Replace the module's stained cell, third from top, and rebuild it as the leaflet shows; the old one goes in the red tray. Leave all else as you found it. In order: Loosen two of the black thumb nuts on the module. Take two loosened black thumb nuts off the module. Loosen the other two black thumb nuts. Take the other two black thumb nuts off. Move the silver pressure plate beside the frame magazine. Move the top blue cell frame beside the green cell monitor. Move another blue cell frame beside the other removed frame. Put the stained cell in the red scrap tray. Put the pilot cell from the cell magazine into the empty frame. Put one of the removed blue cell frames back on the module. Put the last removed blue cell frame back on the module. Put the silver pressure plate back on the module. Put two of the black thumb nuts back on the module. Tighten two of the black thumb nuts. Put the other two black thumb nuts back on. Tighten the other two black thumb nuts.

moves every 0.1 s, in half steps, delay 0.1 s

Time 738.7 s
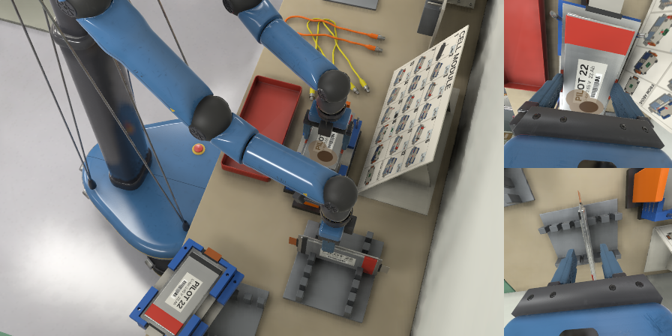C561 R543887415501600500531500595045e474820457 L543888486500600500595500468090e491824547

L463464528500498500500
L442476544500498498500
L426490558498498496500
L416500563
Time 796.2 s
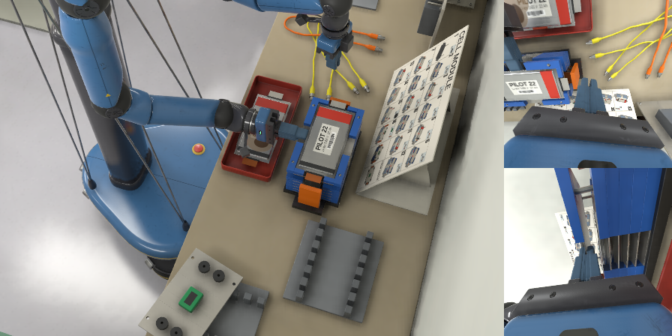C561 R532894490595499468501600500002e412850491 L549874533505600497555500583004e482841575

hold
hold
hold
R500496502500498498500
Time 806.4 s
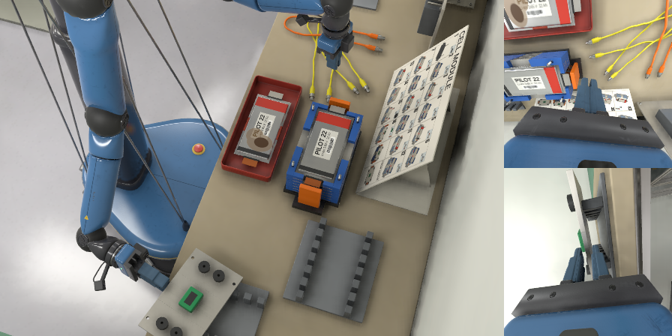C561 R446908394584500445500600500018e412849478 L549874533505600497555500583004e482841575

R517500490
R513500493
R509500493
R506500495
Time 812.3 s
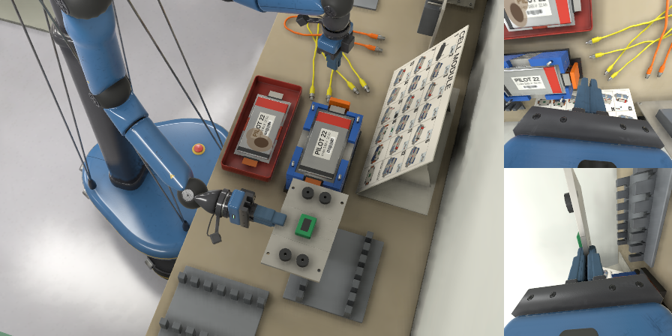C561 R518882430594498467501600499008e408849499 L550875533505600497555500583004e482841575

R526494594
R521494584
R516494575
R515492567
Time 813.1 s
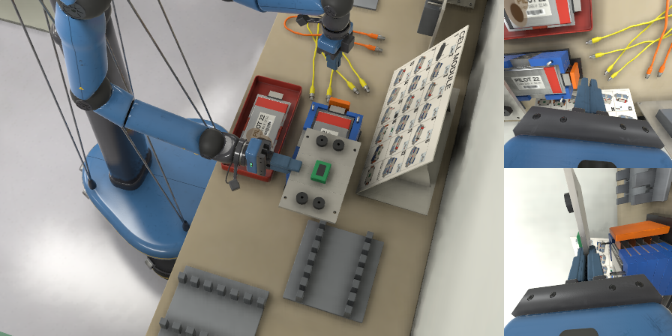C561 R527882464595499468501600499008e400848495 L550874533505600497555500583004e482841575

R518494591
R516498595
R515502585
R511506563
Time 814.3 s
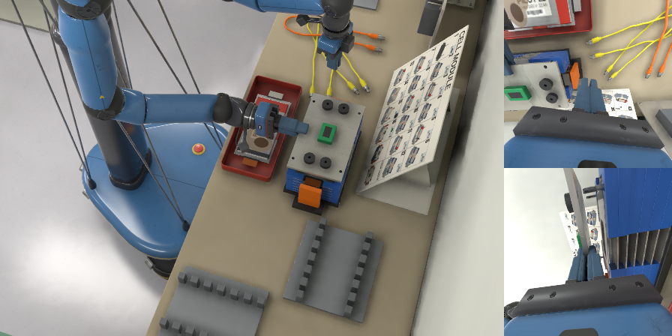C561 R532887490595499468501600499008e408850490 L550874533505600497555500583004e482841575

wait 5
R498494502500500496500
R498496500
R498498500
R498500500500500496500
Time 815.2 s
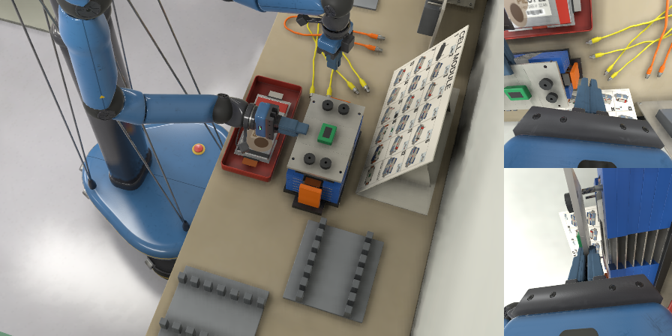C561 R532888490595499468501600500008e408850490 L550874533505600497555500583004e482841575

R498500500
R498502500
R500504500
R500504502
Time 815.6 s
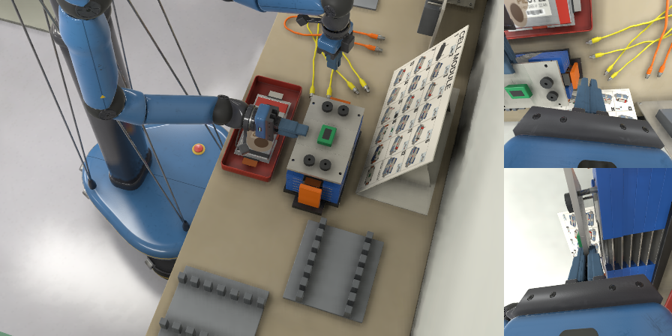C561 R532890490595499469501600500008e409850490 L550874533505600497555500583004e482841575

R498504502
R498504500
R498504500
R498504500
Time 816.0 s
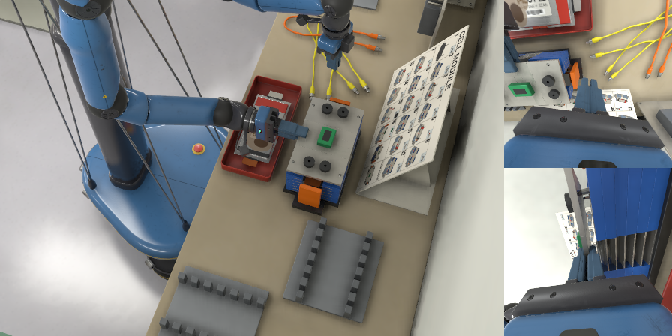C561 R532892490595499468501600500008e411850491 L550874533505600497555500583004e482841575

R498504502
R500504502
R500504500
R498502500
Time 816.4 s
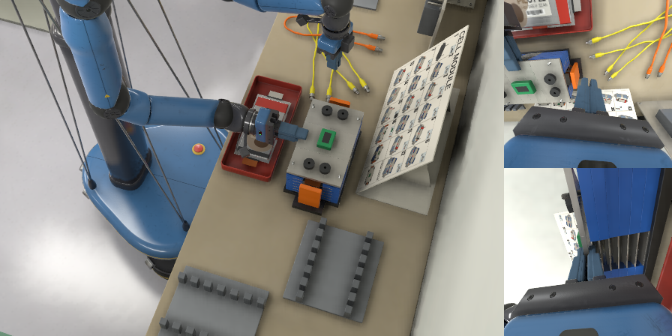C561 R532894490595499468501600500008e412850491 L549874533505600497555500583004e482841575

R498502500
hold
R500496500
hold
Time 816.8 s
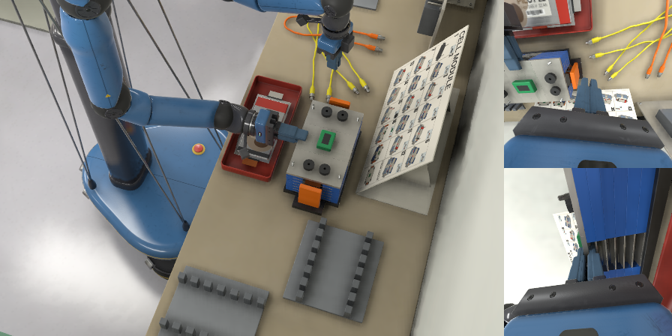C561 R532895490595499468501600500008e412850491 L550875533505600497555500583004e482841575

hold
hold
hold
hold
R498494500500500498500
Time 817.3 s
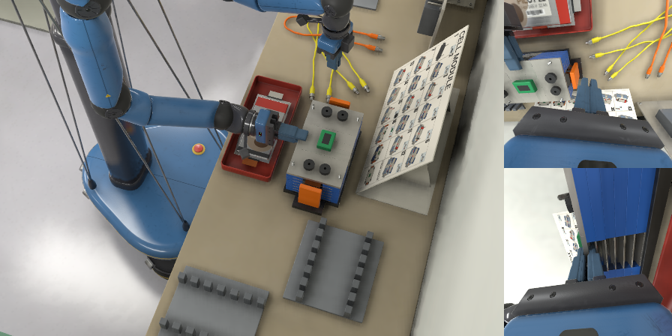C561 R532895490595499469501600500008e412850491 L550874533505600497555500583004e482841575

hold
R498496500
R498496502500500498500
R500496502
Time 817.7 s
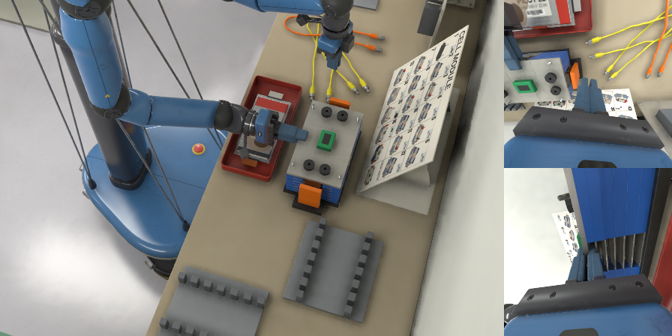C561 R532895490595500469500600500008e412850491 L549874533505600497555500583004e482841575

R498500500500500502515
R498500500500500502503
hold
hold
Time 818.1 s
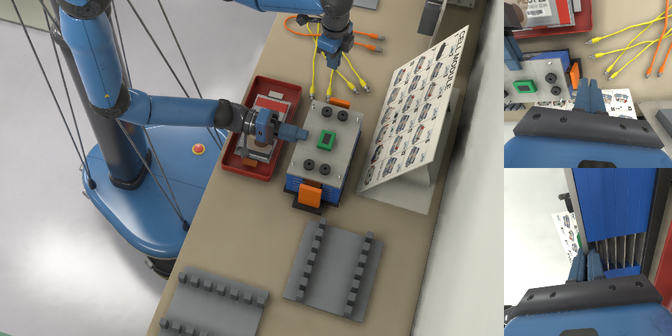C561 R532895490595501468499600500011e412850491 L549874533505600497555500583004e482841575

hold
hold
R500500500
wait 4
R500502498
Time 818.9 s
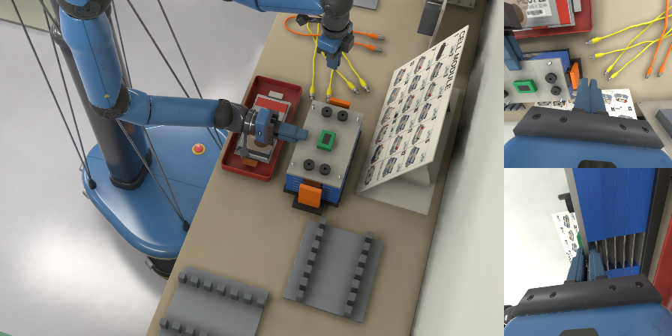C561 R532895490595501468499600500011e412850491 L549874533505600497555500583004e482841575

hold
hold
R494502501
R488502503
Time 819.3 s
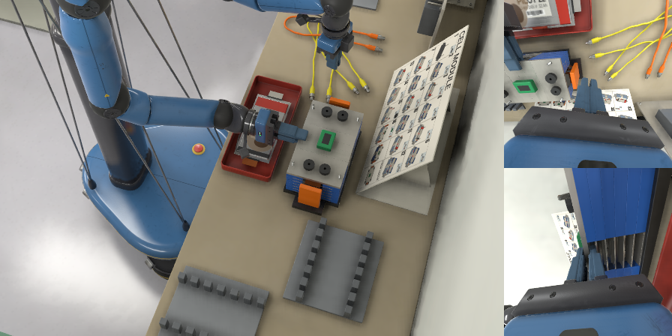C561 R531895490595501469499600500011e412850491 L549874533505600497555500583004e482841575

R479502506
R471502509
R465500510
R465494510
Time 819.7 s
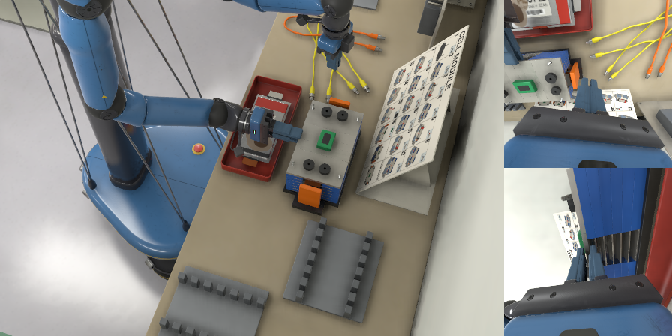C561 R526895492595501468499600500011e408849489 L549874533505600497555500583004e482841575

R475478509
R487462505502498500526
R500454502512494499500
R510454499526490497500
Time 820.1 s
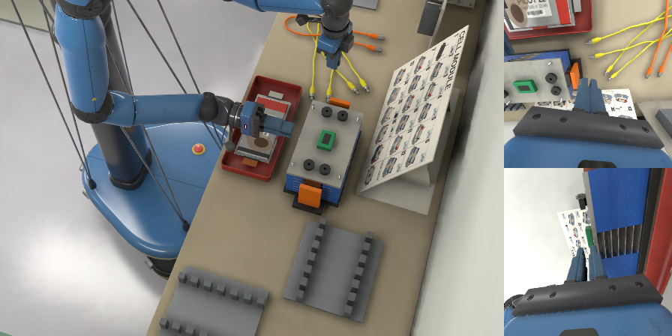C561 R523888493596502470499600504011e401848487 L549874533505600497555500583004e482841575

R520464498546484497500
R528480497560480500500
R524492495561482504500
R518498496553486506500
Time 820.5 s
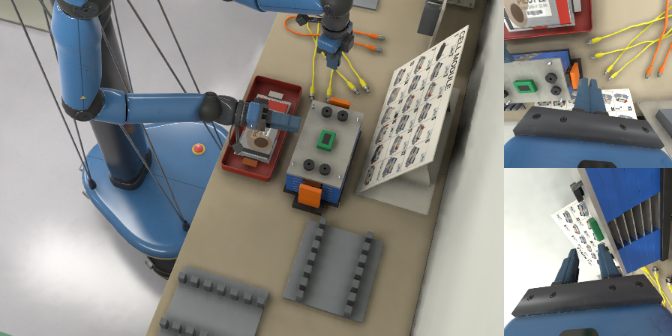C561 R528883492598511486496590543037e396848489 L549874533505600497555500583004e482841575

R516500496549486505500
R520500496555486510500
R523502493568486517500
R525498493575486522500
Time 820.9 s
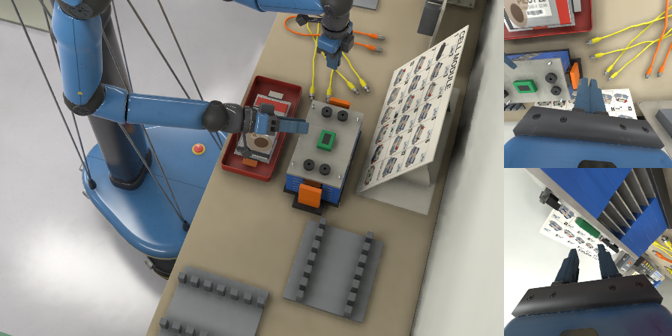C561 R532883491598521504484561577037e398848493 L549874533505600497555500583004e482841575

R525496493571486528500
R523498491564488537500
R523500487553492545500
R520502482542498552500
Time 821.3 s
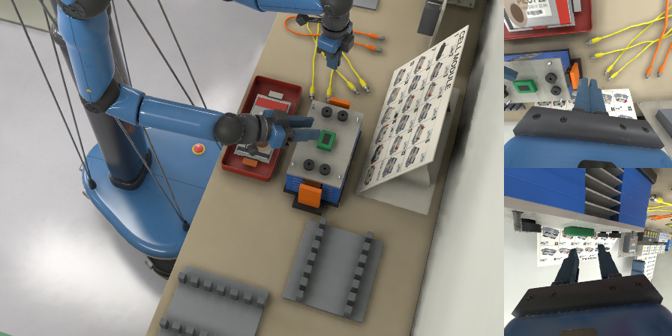C561 R538882489588539526467511594037e409850494 L549874533505600497555500583004e482841575

R516504476528504557500
R513504472516510559500
R511504469508518559500
R509502469504524560500
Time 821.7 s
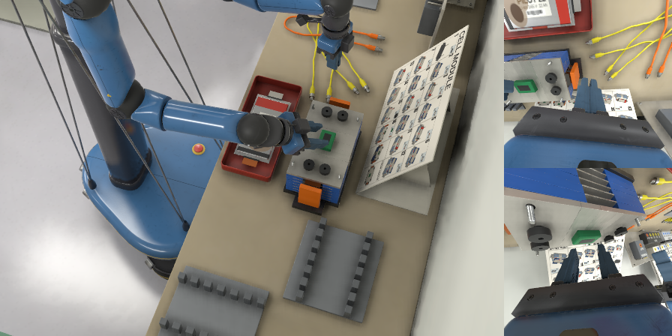C561 R541883482566569528476484596037e426849490 L549874533505600497555500583004e482841575

R507498467502530558500
R504500463498532557500 L499502494500498500533
R502504462494532555500 L496510480500494502500
R502506460492532553500 L494520458502488502500
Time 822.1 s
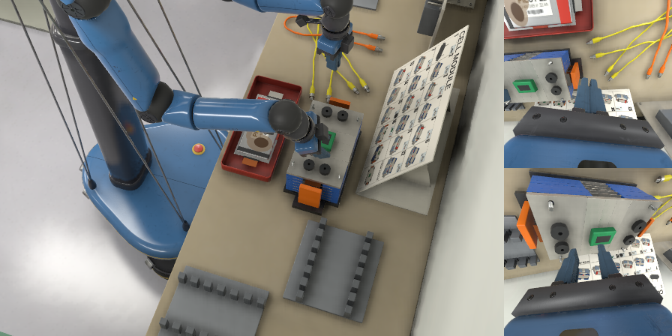C561 R542884474536592515508481598037e445845485 L549875531504600497554500584004e482841574

R501506458487530552500 L489532435502480504500
R500508462487522546500 L485540421503476506500
R499508470490514535500 L485542417502476504500
R498508482492508523500 L488534429500478504500
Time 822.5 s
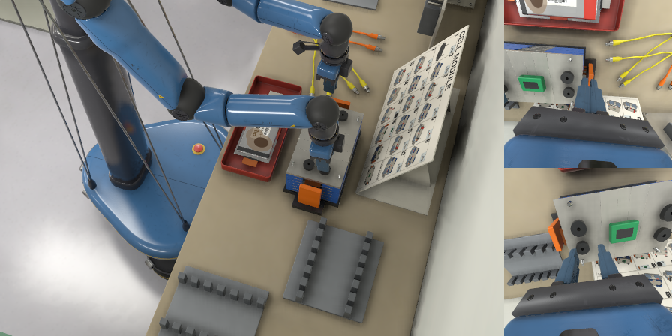C561 R542886466505600503530496595037e462837482 L546884515501600500539500592011e485837566

R499508492495504511500 L491522453500484502500
R498508500 L493512475500492500500
R498506502
L498498500498500500500
